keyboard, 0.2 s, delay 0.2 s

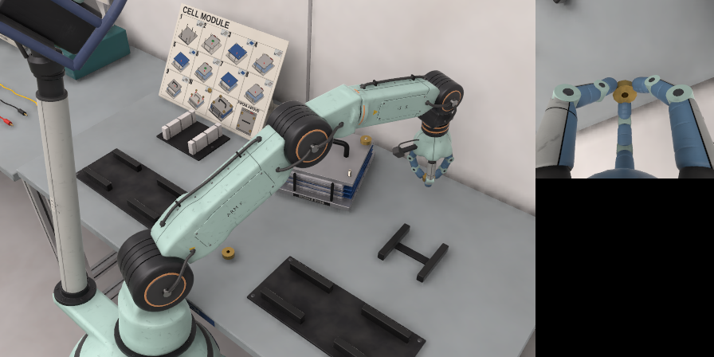R 371 904 1021, 8 100 5, 19 -7 98, 23, tips 0 -19 146, 17 9 146, -18 10 146. Base. Camera 991, -2 66 75, 100 2 0

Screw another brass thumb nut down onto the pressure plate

> a38 r9 w3 k2 q23 j2 x15
